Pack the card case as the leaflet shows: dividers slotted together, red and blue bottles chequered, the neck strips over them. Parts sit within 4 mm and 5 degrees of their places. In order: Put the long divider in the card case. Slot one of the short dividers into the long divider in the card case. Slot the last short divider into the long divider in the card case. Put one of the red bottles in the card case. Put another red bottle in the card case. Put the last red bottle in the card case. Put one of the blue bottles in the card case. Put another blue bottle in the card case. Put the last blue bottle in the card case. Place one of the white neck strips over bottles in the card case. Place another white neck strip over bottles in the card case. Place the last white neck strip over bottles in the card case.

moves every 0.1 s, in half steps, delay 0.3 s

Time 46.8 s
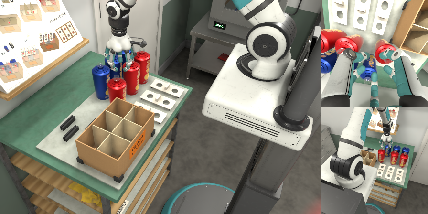C544 R471682501500600500408500460050t500467646i532490647m519527647r481527647l468490647e530543466

R496502476
R500500493
hold
hold
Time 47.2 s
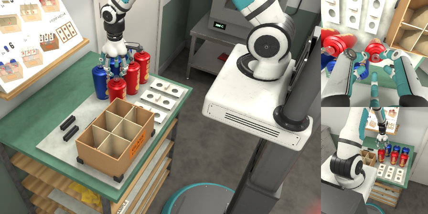C544 R468682492500600500408500460050t500467646i532490647m519527647r481527647l468490647e529542462

R503514501t500503500i497501500m498497500r503496500l504501500
R503530501t500505500i495502500m497496500r504495500l505502500
R503536501m497496500l505502500
R504534502t500505500i495502500m497495500r504495500l505502500
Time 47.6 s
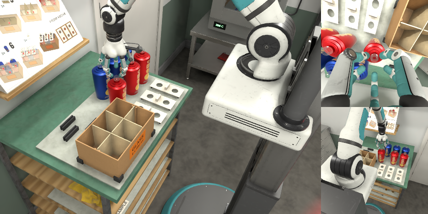C544 R468683492500600500408500460049t500468646i531490647m519526647r481526647l469490647e528543462

R504526502t500505500i495501500m497495500r504495500l505501500
R503516501t500505500i495501500m497495500r504495499l506501500
R503506501t500505500i495501500m496495500r504495499l506502500
Rt500505500i495502500m496495500r503495500l506502500
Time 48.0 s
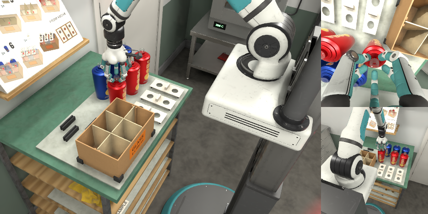C544 R468691492500600500408500460035t500474646i525492647m515521647r486520647l475492647e525548464

Rt500505500i495502500m496495500r503496500l506502500
Rt500505500i495502500m496495499r500499500l506502499
Rt500501500i495502500m499499499l502501499
Rt500506497i492503496m494491495r506491495l510503495
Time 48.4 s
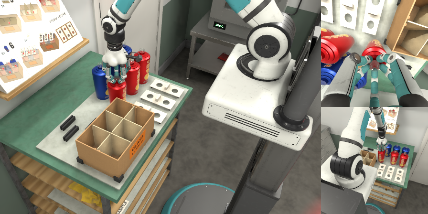C544 R468692492500600500408500460023t500480647i520494647m512516648r489515647l482494647e524548464

Rt500517490i477507484m484478483r516478483l525508483
Rt500522486i471509478m480473477r520473477l532510477
Rl530510478
Rr519475478
Ri472510479m481474477
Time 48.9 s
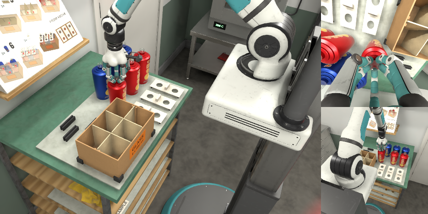C544 R468692492500600500408500460019t500482646i517494646m510514647r490514646l484495647e524549464

Ri471510478r519474477l530510477
Rt500522486m480473476l531511477
Ri470511477m480472475r520473476l532511476
R503494501t500523484i469511475m479471473r521472474l533511474
R502480499
R502460499t500525483i466512472m478469470r522470471l535512471
R502438496t500527481i464513468m476467466r524468467l538513467
R504418495t500528480i463513467m476466465r524467466l538513466
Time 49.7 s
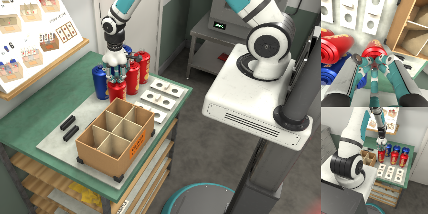C544 R468692492500600500408500460018t500483646i517494646m510514647r490513646l484495646e525548464

R504402495
R504392495t500527480
R502390489
R503396476500504500500
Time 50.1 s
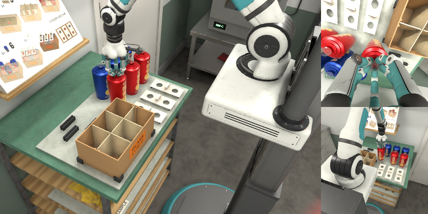C544 R468677491500600500408500460018t500483645i516494646m510514647r491513646l484495646e532538460

R506426445500516500500
R508460412499526498500
R508482395499532498500
R509492392500536500500
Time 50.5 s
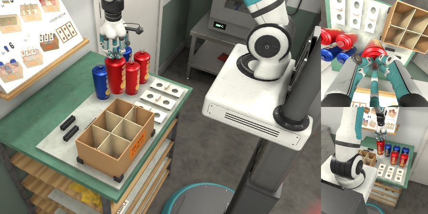C544 R468655486499600500407499463018t500483645i516494646m510514647r491514646l484495646e543527452

R510498391500536500500
R510498391498534501500
R510498394498534501500
R511498393497536499500
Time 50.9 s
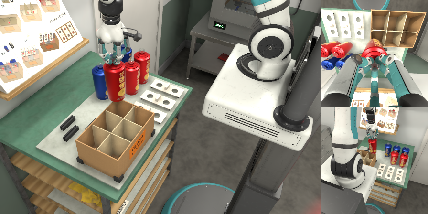C544 R470652463500600501401500487018t500483645i516494646m510514647r491514646l485495646e546523442

R510498391497536499500
R510498394498534501500
R510500401498532501500
R508504409498528501500
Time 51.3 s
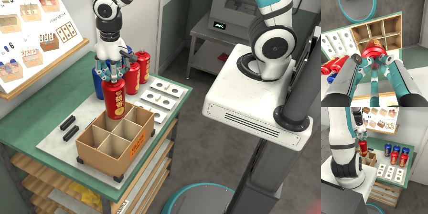C544 R472653439500600500401500514018t500483645i516494646m510514647r491514646l485495646e548522433

R506506428499518498500t500527481i463514467m475466464l538512467
R507506449499508498500
R505502475498502501500
hold
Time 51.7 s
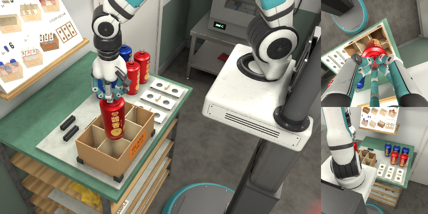C544 R473654417500600501407500536018t500483645i516494646m510514647r491514646l485495646e547522426

hold
R504496502
hold
R504504499
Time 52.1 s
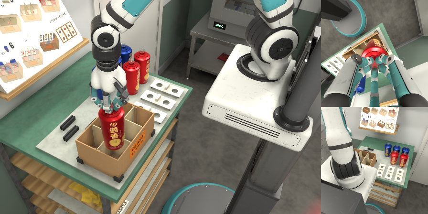C544 R474655412500600500407500538018t500483645i516494646m510514647r490513646l485495646e547523425

R504518502499500503500
R505528504499500506500
R505532504
R504540502i464515466r524468466
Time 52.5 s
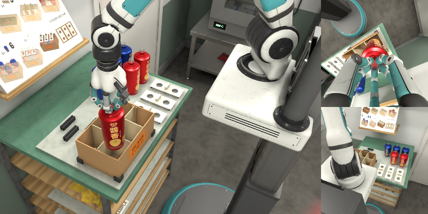C544 R474657412500600500407500538018t500483645i516494646m510514647r490513646l485495646e546523425

R503556501
R503568501
R503576501
R503574501
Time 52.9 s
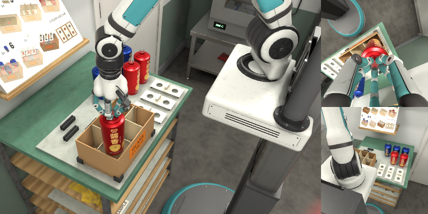C544 R474666412498600500407498538018t500483645i516495646m510514647r490514646l485495646e540527424

R504564502
R504548502
R504532502
R503516501
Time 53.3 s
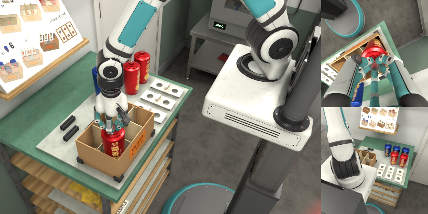C544 R474684412498600500407498538018t500483645i516495646m510514647r490514646l485495646e529536422

R503504501
hold
hold
R503500501t500514492i479509486m486480485r514482486l521508486
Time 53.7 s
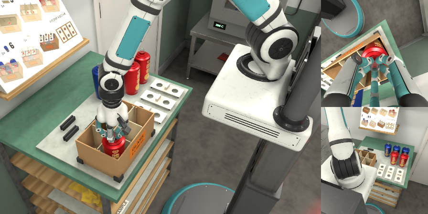C544 R474691412498600500407498538018t500483645i516495646m510514647r490514646l485495646e525540421

R503502501t500499500i499500500m500499500r500499500l501500500
Ri501500500m500501500r500501500l499500500
hold
Rt500500499m500500499r500500499l500500499
Ri500500499m500500499r500500499l500500499
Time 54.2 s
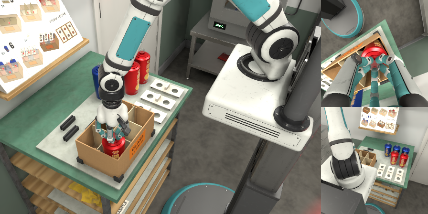C544 R474691412498600500407498538022t500481646i518494647m511516648r489515647l483494647e525540421

Rt500496499i504499499m503503499r497504499l496499499
R504496502t500490501i509498500m506508500r494509500l490497500
R504480502t500485501i513496500m508510500r492511500l487496500
R504460502t500489501m506509500l489496501
R505438507t500495501i506498501m504505500
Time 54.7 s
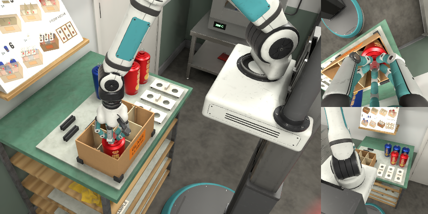C544 R474691412498600500407498538030t500477645i522493646m513519646r487519646l479493646e525540421

R505428518
R507450553l499500500
R509480588r500500501
R510498607
